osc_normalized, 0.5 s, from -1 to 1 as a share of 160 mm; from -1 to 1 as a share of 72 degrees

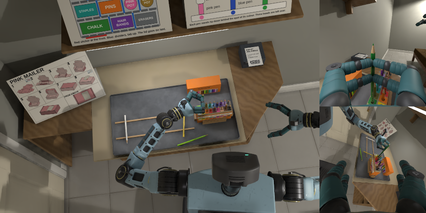R 356 -181 318, 15 88 -45, 87 10 49, 112, tips 19 -66 131, 19 66 131, -19 66 131, -19 -66 131. L 496 99 228, 56 -83 0, -83 -56 0, 0, tips 19 7 108, 19 -7 108, -19 -7 108, -19 7 108. Base. Camera -169 115 1729, 38 12 -92, 6 -99 -10

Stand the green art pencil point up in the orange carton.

[0.000, 0.000, 0.000, 0.000, 0.000, 0.000, -1.00, 0.000, 0.000, 0.000, 0.000, 0.000, 0.000, 0.000, 0.000, 0.000, 0.000, 0.000, 0.000, 0.009, -0.007, -0.157, -0.001, 0.005, 0.000, 1.00, 0.000, 0.000, 0.000, 0.000, 0.000, 0.000, 0.000, 0.000, 0.000, 0.000, 0.000, 0.000, 0.000, 0.000, 0.000]
